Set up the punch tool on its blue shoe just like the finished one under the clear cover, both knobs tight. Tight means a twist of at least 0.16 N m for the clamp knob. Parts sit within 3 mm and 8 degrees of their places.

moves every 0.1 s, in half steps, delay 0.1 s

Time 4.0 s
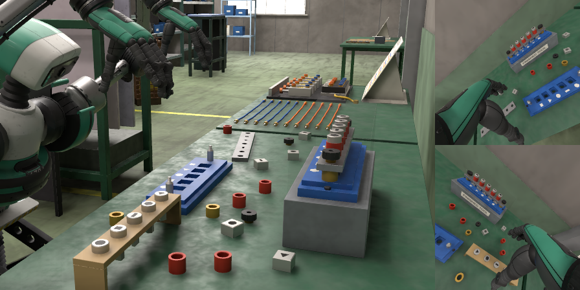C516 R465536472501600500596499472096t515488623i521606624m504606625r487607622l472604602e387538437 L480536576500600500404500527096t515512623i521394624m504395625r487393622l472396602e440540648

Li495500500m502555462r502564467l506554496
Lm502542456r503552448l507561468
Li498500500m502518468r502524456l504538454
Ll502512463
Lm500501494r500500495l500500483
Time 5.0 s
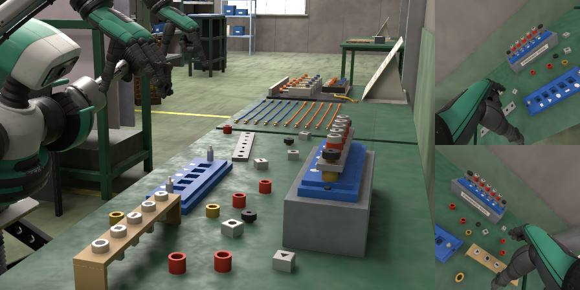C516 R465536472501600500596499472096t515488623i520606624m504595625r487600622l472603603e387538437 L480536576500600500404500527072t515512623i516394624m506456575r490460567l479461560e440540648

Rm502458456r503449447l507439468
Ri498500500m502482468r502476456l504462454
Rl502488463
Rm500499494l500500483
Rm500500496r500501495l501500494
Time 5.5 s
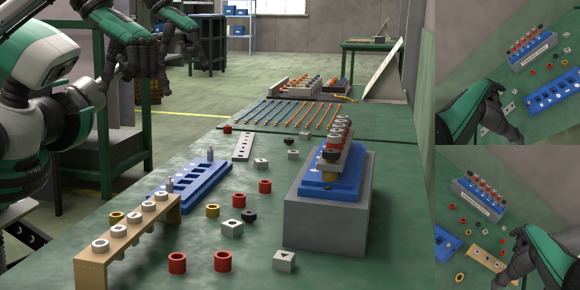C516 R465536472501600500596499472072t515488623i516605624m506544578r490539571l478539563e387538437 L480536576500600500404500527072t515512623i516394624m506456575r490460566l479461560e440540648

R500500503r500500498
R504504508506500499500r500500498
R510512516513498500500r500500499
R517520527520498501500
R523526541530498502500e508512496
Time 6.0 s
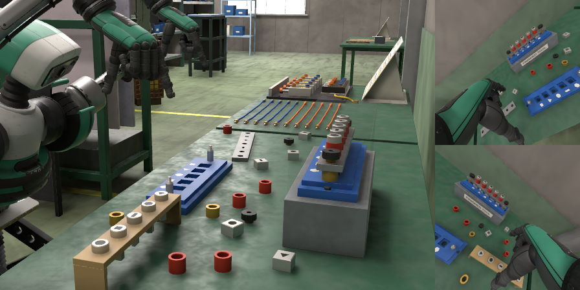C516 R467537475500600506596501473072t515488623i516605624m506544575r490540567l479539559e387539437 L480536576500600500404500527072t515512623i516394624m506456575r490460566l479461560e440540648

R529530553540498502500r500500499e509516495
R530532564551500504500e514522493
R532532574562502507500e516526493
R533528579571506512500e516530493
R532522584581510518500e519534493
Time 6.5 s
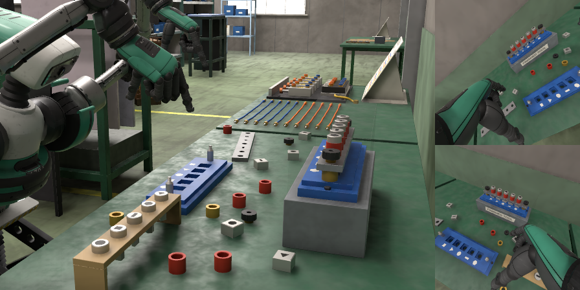C516 R475545493496587549596517477072t515488623i516605624m506544575r490540566l479539559e391544436 L480536576500600500404500527072t515512623i516394624m506456575r490460566l479461560e440540648

R534512584590516526500e518540491
R537496578597522534500e519542493
R541486566603526542500e519546493
R550472552609530550500e518544494
R559462536615532559500e518544497
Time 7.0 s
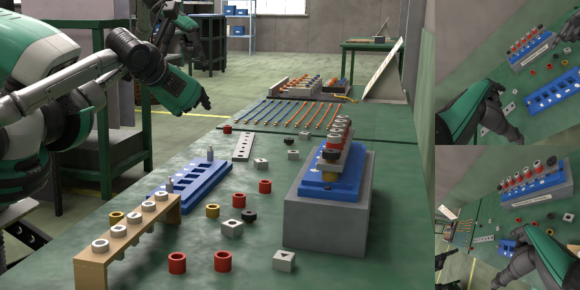C516 R485542515494517598581559495072t515488623i515605624m506544575r490540566l479539559e397554434 L480536576500600500404500527072t515512623i516394624m506456575r490460566l479461560e440540648

R567456520615532568500e522536502
R572452508613532574500e520522507
R573458503609530576500e522514511
R569464505603526576500e524504515
R565474510596522578500e530492523
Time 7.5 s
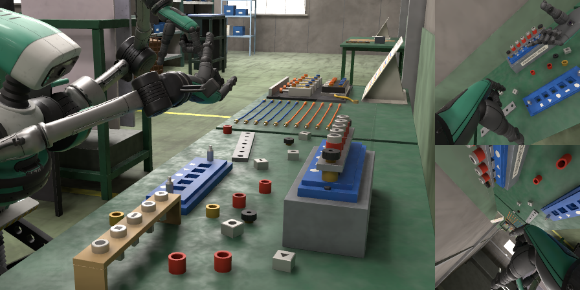C516 R505527518539434565538575553072t515488623i515606624m506544575r490540566l479539559e402561435 L480536576500600500404500527072t515512623i516394624m506456575r490460566l479461560e440540648

R560486516591520579500e529478527
R553494521585522579500
R545508522579524580500
R534520518577528580500
R525530508575532581500
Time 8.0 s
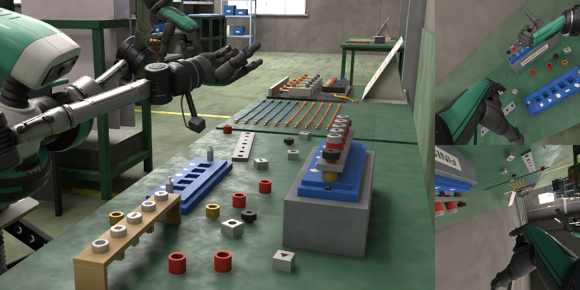C516 R521527520590457502513530594072t515488623i515606624m506544575r490540566l479539559e410555443 L480536576500600500404500527072t515512623i516394624m506456575r490460566l479461560e440540648

R516536493575536581500e516462537
R504540477575542579500e511466530
R491544467572546576500e508478522
R479544456569546571500e504484514
R470548452567546566500e502498504
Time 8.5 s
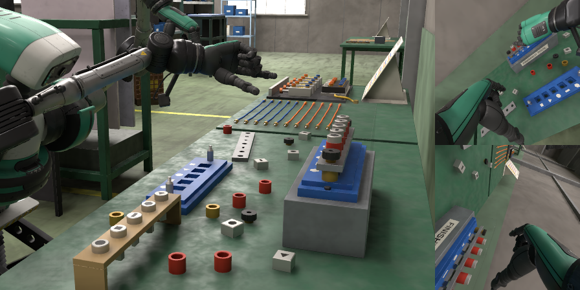C516 R523541514585539466544482588072t515488623i515606624m506544575r490540566l479539559e414547451 L480536576500600500404500527072t515512623i516394624m506456575r490460566l479461560e440540648

R464544449564548561500
R460544448558546559500
R457536451552544554500
R455532457545540548500
R457528461539534543500e499516489
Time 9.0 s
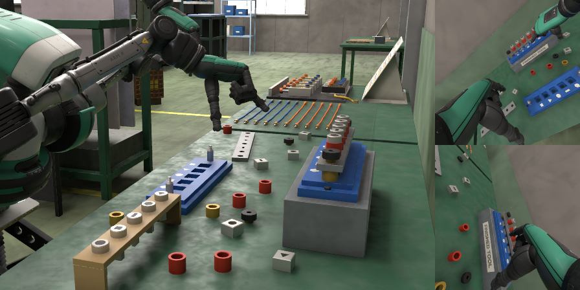C516 R511555501535591478585479548072t515488623i515606624m506544575r490540566l479539559e414548450 L480536576500600500404500527072t515512623i516394624m506456575r490460566l479461560e440540647

R462522468532530537500e501518490
R468518473524524531500
R473512480518518525500
R480508486513514519500
R488504493507508511500
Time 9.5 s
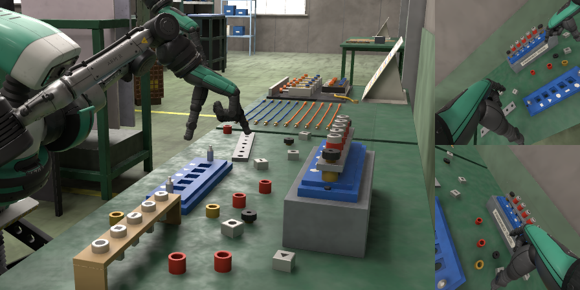C516 R501561495503600498597497524072t515488623i515606624m506544575r490540566l479539559e413551448 L480536576500600500404500527072t515512623i516394624m506456575r490460566l479461560e440540648

hold
R499500502502500501500
hold
R500498500
Rt500502500i500499500 Lt500498500i500501500
R500508500498500499500t500507502i500493502 L506506499500504500500t500493502i500507502
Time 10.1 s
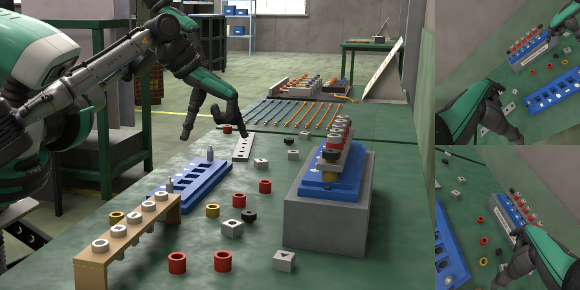C516 R500561494500600501598500521072t515488623i515606624m506544575r490540566l479539559e413552447 L480536576500600500404500527072t515512623i516394624m506456575r490460566l479461560e440540648

R499520502t500512501i500489501 L516516500500510500500t500488501i500511501
R500544500t500515501i500485501 L533532499500520500500t500485501i500515501
R498564499i500488500 L548546499500528500500i500512500
R498578499t500510500i500488500 L559554498500532500500t500490500i500512500
R500580500t500511500i500488500 L561556496498536499500t500489500i500512500
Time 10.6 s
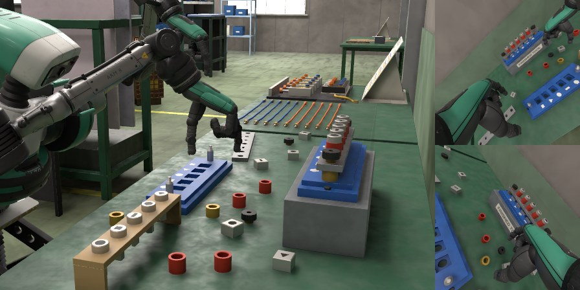C516 R500570494500600500598500521048t515504625i516589625m506544575r490540566l479539559e412556445 L487543575500600500408500540048t515496625i516411625m506456575r490460566l479461559e441545650

R500568500t500512500i500489500 L561558496497536500500t500488500i500510500
R497554500t500509500i500495500 L561558499497536500500t500494500i500505500m500500499r500500499
R497538500t500502500i500497500e494510492 L559558498498536499500t500502500i500501500r500500499
R500524500t500502500 L559558498498536499500t500499500i500501500r501500500
R500510500t500500499i500497500m500500499 L559558498500536500500t500495499i500507499r500500499e517520489
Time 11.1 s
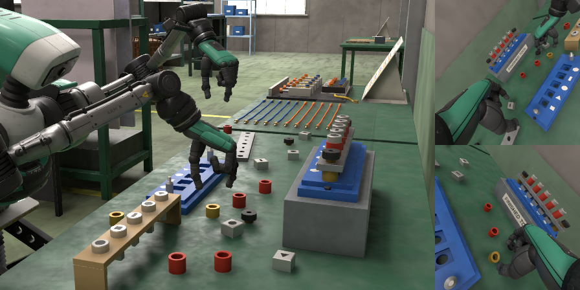C516 R500587494500600500598500521028t515517625i516577625m506544575r490540566l479539559e410563441 L503559575500600500427500568031t515485625i516423625m506456574r490460566l479461559e445554651

Rt500507499i500492499m500500498r500501498l500500499 L561558496498536499500t500500499i500501500r500500501e520514483
Rt500501500i499500500m500499500r500501500l500500501 L561558496498536499500t500498500i500501500
Rm500500501 L561558496498536499500i499497500m500500501r500500501
Rm500500501r500500501l500500501 L557554498500534497500
L552550500500530497500
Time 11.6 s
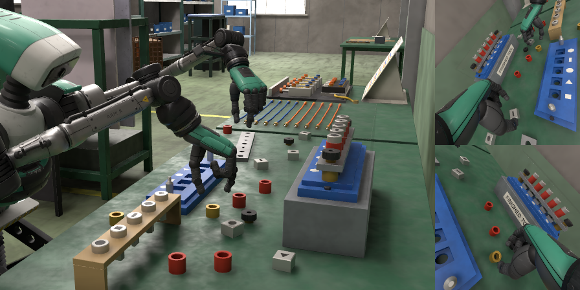C516 R500588494500600500598500521024t515519624i515574625m506543574r490541566l479539560e410564440 L520575574499600500454500589028t515483624i516425625m506456574r490460566l479461559e451559645

L543542499500524500500
L531534497500518500500
L517526498500510497500
L504520501500504497500
L499510502
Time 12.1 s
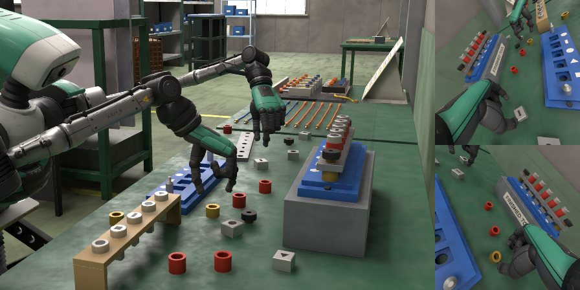C516 R500588494500600500598500521026t515518625i515575626m506544574r490541566l478539560e410564440 L530586573500600500473500596028t515482625i515424625m506456575r490460566l479461559e458563636

L500504500500500500500
L500500500
hold
hold
hold
hold
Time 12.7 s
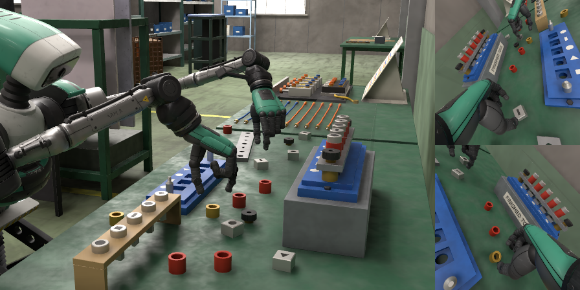C516 R500588494500600500598500521026t515518625i515575626m506544574r490541566l478539560e410564440 L530587573500600500473500596028t515482625i515424625m506456575r490460566l479461559e457564637

L499498502
R499498502
hold
L498498499
hold
R498504499
R497518500
R497530500t500503500i500498500
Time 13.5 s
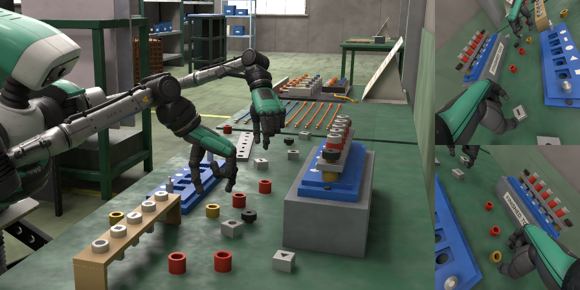C516 R500589494500600500598500521026t515518625i515575626m506544574r490541566l478539560e410564440 L530587573500600500473500596028t515482625i515424625m506456575r490460566l479461559e457564637

R496536502t500507499i500494499m500500499r500500499l500500499
R497534500t500505500i500496500m501500500
R497532500t500505500i500492500m500500501
R498526499t500503500i500496500m500500501l501500500
R500518500t500504500i500495500
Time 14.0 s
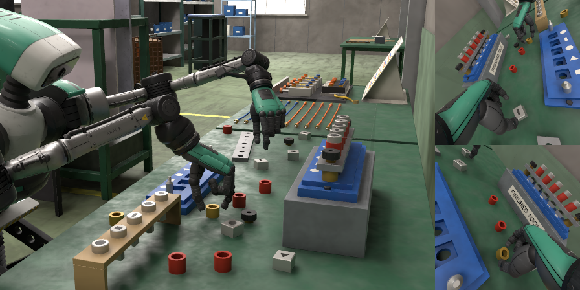C516 R499598494500600500598500521016t515525624i515569625m506543574r490540566l478539559e409568439 L530587573500600500473500596028t515482625i515424625m506456575r490460566l479461559e457564637

R500508500t500504500i500496500r500500501
R499502502t500501500
Rt500505499i500495499m500500499r500500499
Rt501511497i502489497m500500497r500500497l500500498
R500496500t501516495i502485495
R500486500t501515496m500500497r500500497l501500497e500486503
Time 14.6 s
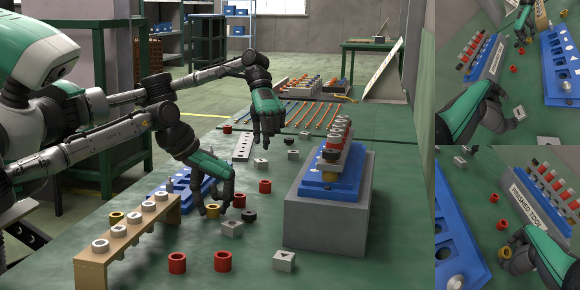C516 R499600494500600500598500521012t515527624i515566625m506543573r490540565l479539559e409569439 L530587573500600500473500596028t515482625i515424625m506456575r490460566l479461559e457564637

R499476510t501517496i502483495m500500497r500500497
R497472531m500500497l501501497
R498478556t502517495m500500497r500500497
R499474580t501515495i502485495m500500497l500500498
R497474594t501513496i502487496m500500497r500501497l500500498
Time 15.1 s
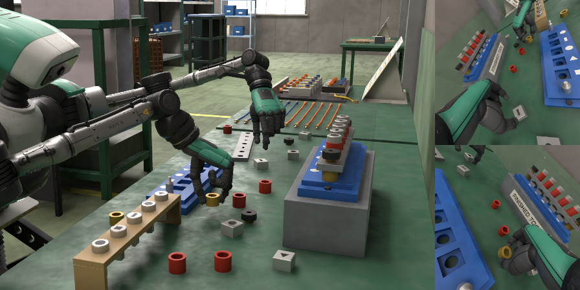C516 R499595501500600500598500521011t515528624i515565625m507544569r490540561l479540555e412566442 L530587573500600500473500596028t515482625i515424625m506456575r490460566l479461559e457564637

R496472601t501512497i502488497m500500497l500500498e543474552
R496472601m500500497r500501497l500501498e542470559
R497474600t501513497e540474562
R497472600i502487496m500501498r500501498l500501499e537472568
R496476598
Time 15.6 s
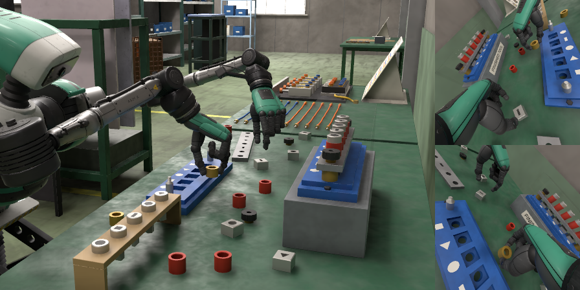C516 R498588527500600500598500521011t515528624i515565626m507544564r490541557l479540552e423559456 L530587573500600500473500596028t515482625i515424625m506456575r490460566l479461559e457563637

R496474598t501511497i502488496m500501499r499501499l500501499
R497472600i502489497r499501499
R496472598t501512497i502488497
R495476593t502514496i502486496r500501500e516478581
R497482581e506474570
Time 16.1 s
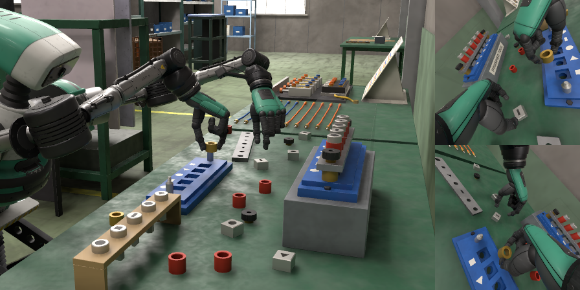C516 R497581554500600500598500521012t515528624i516565625m507545563r490543556l478541551e431554477 L530587573500600500473500596028t515482625i515424625m506456575r490460566l479461559e457564637

R497492563e501472555
R498502543e499480538
R499508520e494484516
R499512504
hold
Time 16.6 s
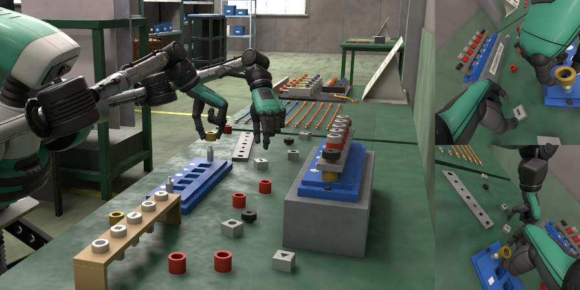C516 R497580569500600500598500521012t516528624i516565625m507545563r490543556l478542551e431547490 L530587574500600500473500596028t515482625i515424625m506456575r490460566l479461559e457563637

hold
R499498502
hold
R497500500
R496502502
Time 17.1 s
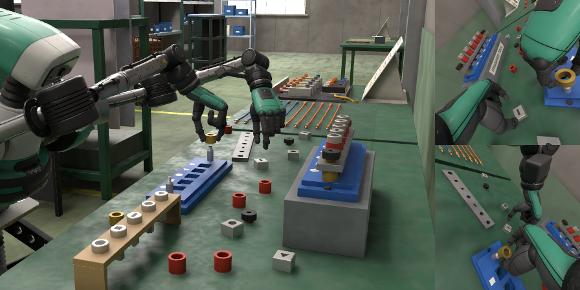C516 R497581569500600500598500521012t516528624i516565625m507545563r490543556l478542551e431548490 L530587574500600500473500596028t515482625i515424625m506456575r490460566l479461559e457564637

R496504502
R497508503
R499512502
R499518502
R498524499 L499504502
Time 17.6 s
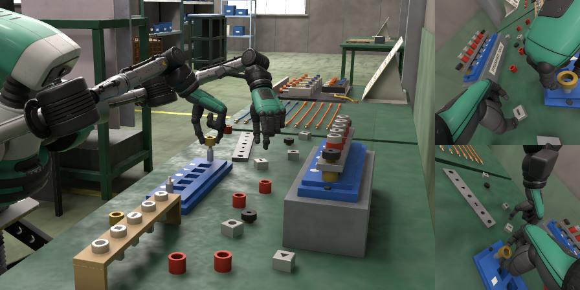C516 R496583569500600500598500521012t516528624i516565625m507545563r490543556l478542551e431549490 L530587574500600500473500596028t515482625i515424625m506456575r490460566l479461559e457564637

R498530499 L497516503
R498532499 L498528506t500499500
R499532502 L499534504t500494499i501504500m500500499r500500499
R497524503t501508498i501491498 L497534503t499498500i500501500e493508512
R496514502t500501500i500499500 L499532502t500494500i500506500
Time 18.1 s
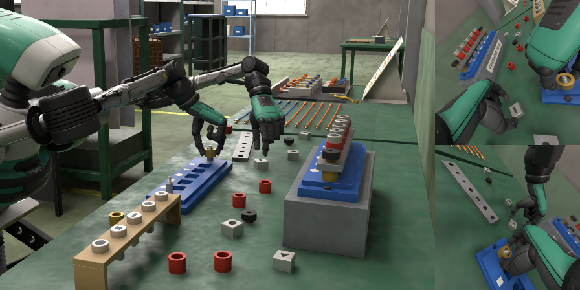C516 R496591569500600500598500521012t515528624i515565625m507545563r490543556l478542551e432552488 L530593574500600500473500596026t515481624i515424625m506456574r490460566l479461559e457566639

Rt500499500i500501500 L497524500t500497500i500510500
R499502502t500498500i500501500 L497520500t500496500m500500501
R500494500t501498500i501501500 L500508500t500496500i500504500
R500476500t501497500i501502500 L500502500t499500500
R498460499t500497500i500503500 Lt500494498i500507498m500500499r500500499l500500499
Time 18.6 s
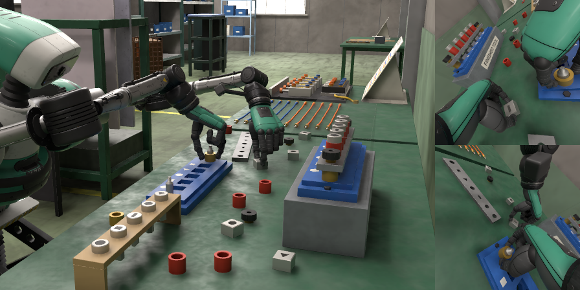C516 R496593569500600500598500521015t515526624i515568626m507545563r490543556l478542551e433552488 L529599574500600500473500596016t515476624i515433625m506456574r490460566l479461559e456568640

R497452495t500493500i500507499m500499505r500498503l500499503e493476502 Lt501487497i502514496m500500497r500500497l501500497
R491454482500494500500m500498507r500498506e489476485 L500494500t501484496i502517495
R479466456500484500500i500504500m500498508r500499504l501498506 L499480502m500500497r500500497l501499497
R466482432500476500500m500500506r500500503l501499503 L492466494500502500500t501483496m500500497r500500497l501499497
R454496415500470500500m500501504r500500502 L478458479500506500500t502483496m500500497
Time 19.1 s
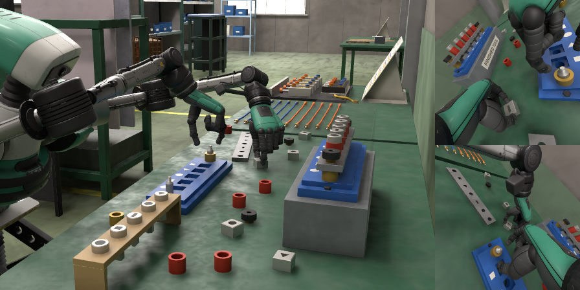C516 R494582565500600500596500526024t515519624i516575625m507543570r490541561l478540554e430548483 L530598575500600500473500596014t515475624i515435625m506456571r490460563l479461556e456568640

R449504405499466502500l500500502 L461460462500512500500m500500497r500500497l500500498
R447508401500466503500r500500502e455530389 L444470445501520498500m500500497r500500497l500500498e502484494
R447508401500464503500m500500501r500500502e447532395 L430480434502526501500e502486491
R447508401500464503500r500500502l500500502e442536404 L424488429502528501500m500500497r500499498l500499498e505494488
R447510401500464503500r500500502e437540413 L424490426500526500500e507498485
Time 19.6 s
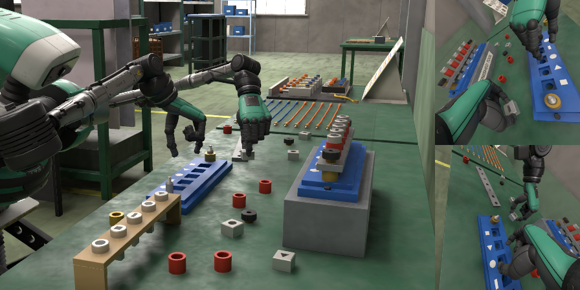C516 R481583540501600500584499554026t515519624i515576626m507544574r490541563l478539558e420555454 L518589563500600500487500599014t515474624i515435625m506456567r491460558l479460553e457564639

R449510402500464503500e432540422 L425492427499526502500m500500497e510498482
R449508402500464500500r500499501l501500501 L424492429499528502500m500499498r499499499l500499499e511496478
R449508402500466500500r500499501 L424494429500528500500e512496473
R447508401500466503500 L425492427500526500500e514492465
R447508401500464503500 L429492433499524502500r500498499e514492465
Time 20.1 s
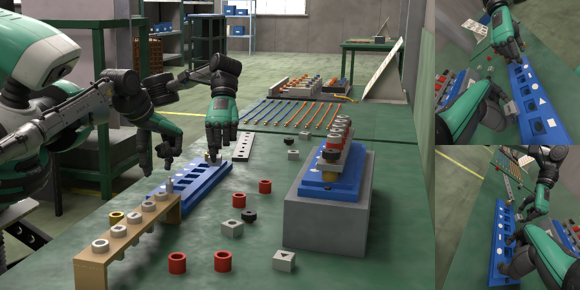C516 R468585514502600500563499578026t515519624i515576626m507544574r490540566l479539560e401565434 L498588543500600500512499599014t515474624i515435625m506455563r490459557l478459551e459563633

R450508404500464503500 L437496442499522502500
R454510409500466503500 L452504455500518500500
R459508421499472502500 L469508469500512500500
R468508442499478502500 L483514486
R480510462500486503500 L494514498
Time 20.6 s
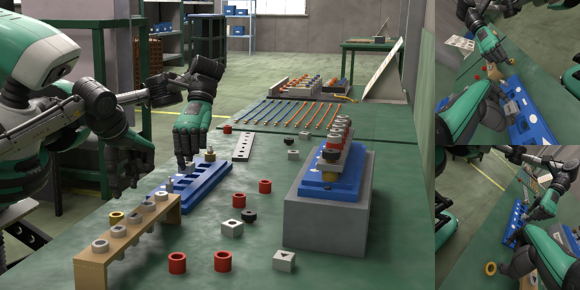C516 R455588489501600500537499593026t515519624i515576626m507544574r490540566l479539560e383571425 L483588529500600501530499595014t515474624i515435625m506455563r490457556l478458551e462562625

R491516482
R497516495499498502500
hold
hold
R500500500
